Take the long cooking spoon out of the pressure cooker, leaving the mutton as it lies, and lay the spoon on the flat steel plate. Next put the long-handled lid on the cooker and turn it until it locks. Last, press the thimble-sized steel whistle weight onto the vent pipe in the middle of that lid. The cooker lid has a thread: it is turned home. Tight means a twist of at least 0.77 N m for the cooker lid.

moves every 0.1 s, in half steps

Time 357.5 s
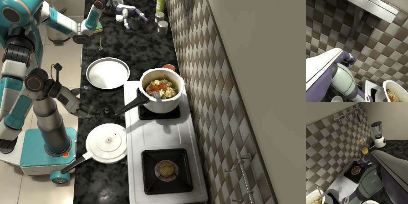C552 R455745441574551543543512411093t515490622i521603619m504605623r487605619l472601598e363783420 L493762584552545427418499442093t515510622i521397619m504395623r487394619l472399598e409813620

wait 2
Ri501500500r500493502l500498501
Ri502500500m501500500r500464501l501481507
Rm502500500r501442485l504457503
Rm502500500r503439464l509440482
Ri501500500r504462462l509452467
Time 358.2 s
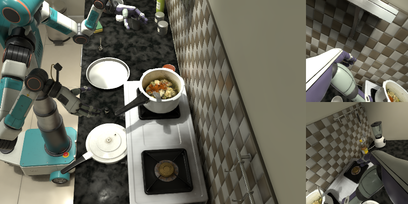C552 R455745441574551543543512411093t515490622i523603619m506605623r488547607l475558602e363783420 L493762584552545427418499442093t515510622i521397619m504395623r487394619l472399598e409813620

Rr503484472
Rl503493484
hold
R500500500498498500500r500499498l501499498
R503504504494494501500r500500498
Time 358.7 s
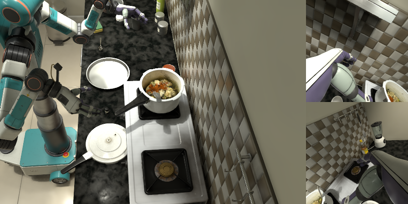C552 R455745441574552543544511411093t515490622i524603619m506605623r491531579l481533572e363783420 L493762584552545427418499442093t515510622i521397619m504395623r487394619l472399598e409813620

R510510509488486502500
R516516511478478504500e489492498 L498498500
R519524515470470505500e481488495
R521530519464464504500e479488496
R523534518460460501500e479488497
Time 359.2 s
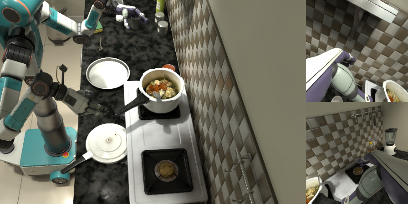C552 R460751444561564546564494423093t515490622i524603619m506605623r492532578l481532571e360781419 L493762584552545427418499442093t515510622i521397619m504395623r487394619l472399598e409813620

R523538516455458500500e479486497
R523542514455458500500e477486496
R520542513457460497500e481484497
R518540509459462495500e481486497
R515538506462468492500e479488497
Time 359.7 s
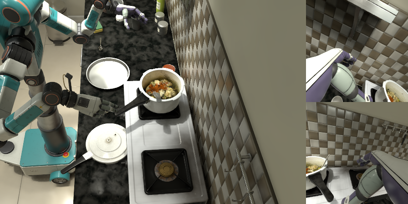C552 R465763448546581536586468461093t515490622i524603619m506605623r492532578l481532571e355776418 L493762584552545427418499442093t515510622i521397619m504395623r487394619l472399598e409813620

R513532502468474491500e486488498
R508524501475480494500e487492498
R504516499483486497500e494494499
R502510500491492497500e498496500
hold
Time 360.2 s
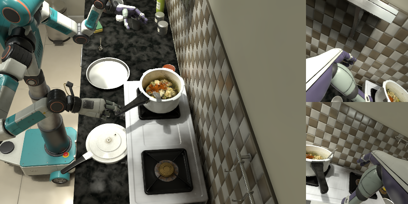C552 R468769448545585526589457485093t515490622i524603619m506605623r492532578l481532571e352774418 L493762584552545427418499442093t515510622i521397619m504395623r487394619l472399598e409813620

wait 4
R498498500
hold
hold
hold
Re505512503
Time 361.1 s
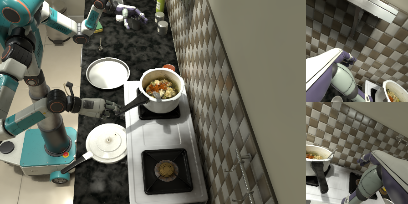C552 R467769448546585526589457485093t515490622i524603619m506605623r492532578l481532571e352774418 L493762584552545427418499442093t515510622i521397619m504395623r487394619l472399598e409813620

Re514530508
Re520542511 L500500500
Re525546514
Re527548518
Re530548519
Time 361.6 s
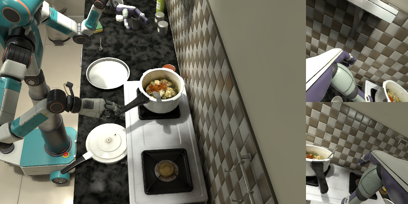C552 R467769448546585526589457485093t515490622i524603619m506605623r492532578l481532571e357785421 L493762584552545427419499442093t515510622i521397619m504395623r487394619l472399598e409813620

Re532548521
Re535548524
R500498498e539548528
Re542548529
R498500500e544546533
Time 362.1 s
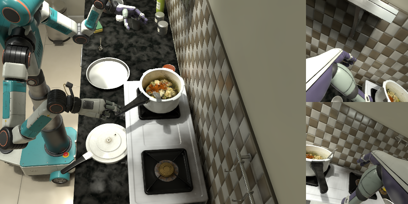C552 R467769447546585527589457485093t515490622i524603619m506605623r492532578l481532571e367798428 L493762584552545427419499442093t515510622i521397619m504395623r487394619l472399598e409813620

Re547544535
Re551540538
Re554538541
Re540524532
hold
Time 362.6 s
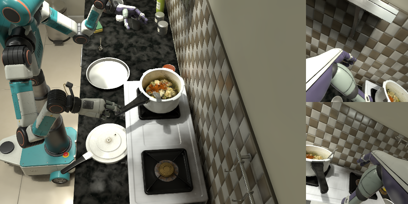C552 R467769448546585527589457485093t515490622i524603619m506605623r492532578l481532571e380808438 L493762585552545427419499442093t515510622i521397619m504395623r487394619l472399598e409813620

hold
R500498502498498498500
R510496510489494494500t500504500i500497501m500496500
R518496521480488489500t500507500i500494502m500493500
R521494529475482486500t500510500i500491503m500490500
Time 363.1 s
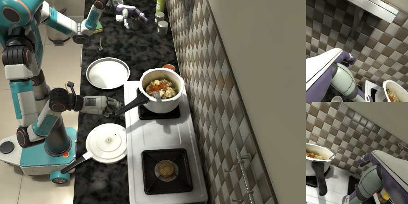C552 R470769451549585521587451496089t515495622i524599621m506600623r492532578l481532571e381808439 L493762584552545427418499442093t515510622i521397619m504395623r487394619l472399598e409813620

R524494532475480484500t500511500i500492502m500489500
R524494532475482484500t500511500i500491502m500489500
R523494530473482484500t500511500i500491501m500489500
R523494530473480484500t500510500i500490501m500489500
R523496530475480484500t500507500i500489500m500489500
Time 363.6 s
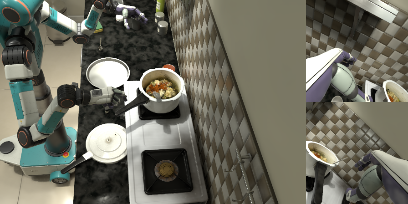C552 R477767459558581509577441525057t515511622i524584623m506583623r492532578l481532571e382807438 L493762584552545427419499442093t515510622i521397619m504395623r487394619l472399598e409813620

R523496530475482484500t500506500i500489500m500489500
R523494530473482484500t500505500i500489500m500489500
R523494530473480484500t500506500i500490500m500489500e516492497
R523494530475480484500t500507500i500492500m500495500
R526494532475482484500t500507500i500494500m500495500
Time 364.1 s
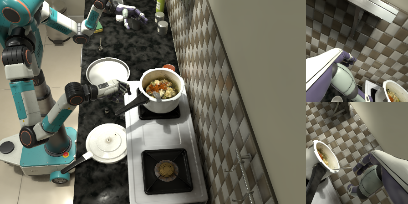C552 R485766467569572501561441553033t515521622i524569623m506568623r492532578l481532571e386805437 L493762584552545427419499442093t515510622i521397619m504395623r487394619l472399598e409813620

R523496530473482484500t500507500i500495500
R523496528473480484500i500497500
R523496530475480484500t500505500
R525498530475482486500t500503499i500498499m500498499
R529502529473482486500t501510497i499495499m500494498r500499497l501500498
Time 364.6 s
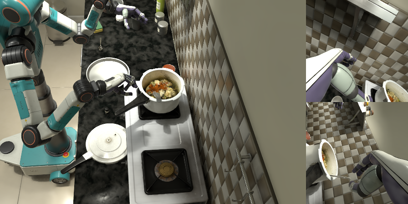C552 R492765476579562497542450576021t515528622i524564623m506565623r492532578l481532571e390801434 L493762584552545427419499442093t515510622i521397619m504395623r487394619l472399598e409813620

R535508528473480484500t500502500i500501500m501500500r500500499l501500500
R541518527475482484500t500505499i500498500m500498500r500500499l501500499
R550534522480486487500t499498501i500503500m500503501r500500501l500500501
R553544515486488490500i500502500e524512520
R542542507493494495500
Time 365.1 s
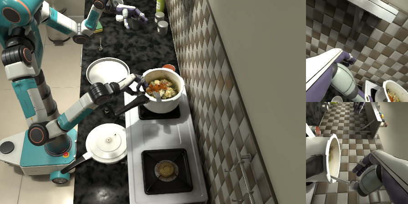C552 R506773481586552498525462589019t515531622i523565623m506564623r492531578l481532570e396799436 L493762584552545427419499442093t515510622i521397619m504395623r487394619l472399598e409813620

R529532503498498498500
R512516500
hold
hold
hold
R514506500504498499500
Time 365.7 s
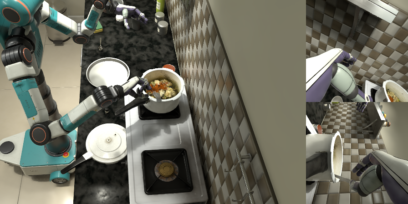C552 R508776481586551498524463590019t515531622i524565623m506565623r492531578l481532571e398800438 L493762584552545427418499442093t515510622i521397619m504395623r487394619l472399598e409813620

R526512500506496499500t500501500m500498500
R529516501m500499500
R524514500502498500500t500506499i500499500m500497499r500500499l501500499
R522512500504498499500t500501500i500501500m500499500r499500500l501500500
R520512501t500499500i500499500m501500500
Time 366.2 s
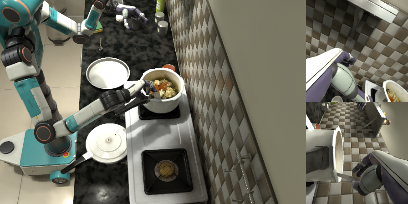C552 R515780482586551502522459589015t515534621i524565623m506562622r491531578l482532570e402801441 L493762584552545427419499442093t515510622i521397619m504395623r487394619l472399598e409813620

R518510501t501506498i500497499m500497499r500500498l501500499
R516508501t500499500i500501500m500501500r500500499l500501501
R508506501i500500501m500501500
R502500500t500503499i500499500m500498499r500500499l501500500
Rt501512496i499494499m499493498r500499496l502499496
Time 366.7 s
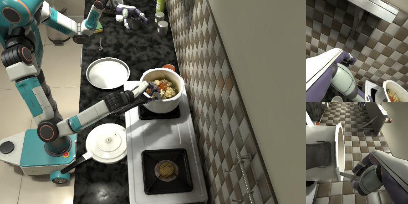C552 R519782482586551503522459588014t515534621i524564623m507562622r491531578l481532570e404802443 L493762584552545427418499442093t515510622i521397619m504395623r487394619l472399598e409813620

Rt500500501i500498500m500499501r500500501l501500501
Rt499499502i500498500m500498501r500500501
Rt499493503m500499502
Ri500497499m500496500
Ri500497499m500496500
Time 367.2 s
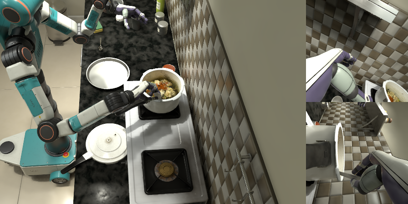C552 R519782482586551503522459588009t515535622i523560622m506557623r491531578l482532570e404802443 L493762584552545427418499442093t515510622i521397619m504395623r487394619l472399598e409813620

Ri500499500m500495500
Rt500499500i500501500m500496500
Rm501500500
Ri500498500m500501500
Ri500496499
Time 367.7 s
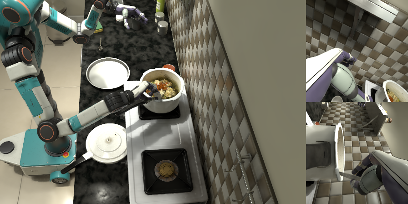C552 R519782482586551503522459589009t515533622i523559622m507555623r491531578l482532571e404802443 L493762584552545427418499442093t515510622i521397619m504395623r487394619l472399598e409813620

hold
Ri500496499
hold
Ri500497500
Rt501506499i499500500m500497499
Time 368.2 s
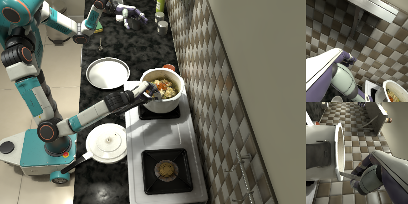C552 R519782482586551503522459588007t515533622i524554621m506555623r491531578l482532571e404802443 L493762584552545427418499442093t515510622i521397619m504395623r487394619l472399598e409813620

Rt502513496i499496499m500493497r500499496l501500498
Rt502520492i498493498m499490495l502499496
Rt502518492i499492497m499490495r500499496
Ri499492497m499489495r500499496l502499496
Rr500499496l501499496
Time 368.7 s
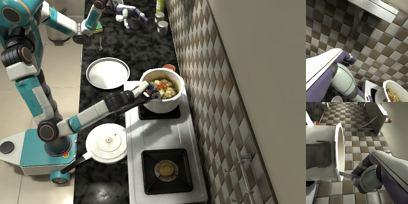C552 R519782482586551503522459589000t516540621i523552620m507553623r492530575l483531566e404802443 L493762585552545427418499442093t515510622i521397619m504395623r487394619l472399598e409813620

Ri498492497r500499496l501499496
Rr500499496l501500496
Rr500499496l501500497
Rr500499496l501500497
Rt502517492r500499496
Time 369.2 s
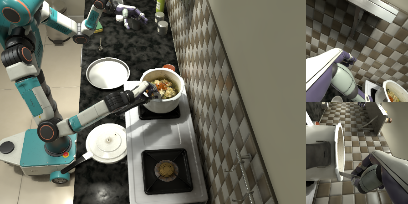C552 R519782482586551503522459589000t516540621i523552620m508553623r492529569l484530560e404802443 L493762585552545427418499442093t515510622i521397619m504395623r487394619l472399598e409813620

hold
Rr500500496l500501499
hold
hold
R500490500
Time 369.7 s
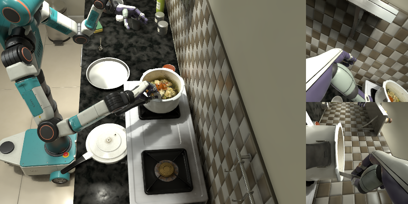C552 R519782482586551503522459589000t516540621i523552620m508553623r492528566l483531557e404802443 L493762585552545427418499442093t515510622i521397619m504395623r487394619l472399598e409813620

R500474498m498489494r500500497l501500500
R498462498
R498458500
R498452502
R498448502
